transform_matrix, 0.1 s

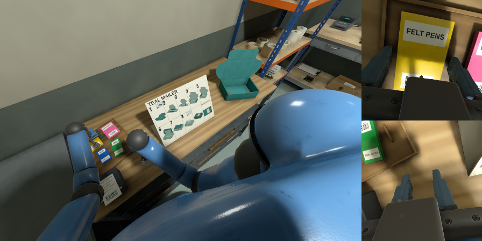R 468 -17 132, 43 1 -90, 0 -100 -1, 36. L 692 233 28, 29 9 -95, 28 -96 0, 94. Base. Camera 93 -37 768, 51 -30 -81, -51 -86 0
right matrix: 0.901 0.004 0.434 0.468 -0.002 -1.000 0.012 -0.017 0.434 -0.011 -0.901 0.132; gripper: 0.036
left matrix: 0.913 0.284 0.293 0.692 0.270 -0.959 0.087 0.233 0.306 0.000 -0.952 0.028; gripper: 0.094
base: 0.000 0.000 0.000

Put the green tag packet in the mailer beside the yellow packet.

right matrix: 0.901 0.004 0.433 0.469 -0.002 -1.000 0.012 -0.017 0.433 -0.011 -0.901 0.132
left matrix: 0.912 0.283 0.296 0.693 0.269 -0.959 0.087 0.233 0.308 0.000 -0.951 0.026
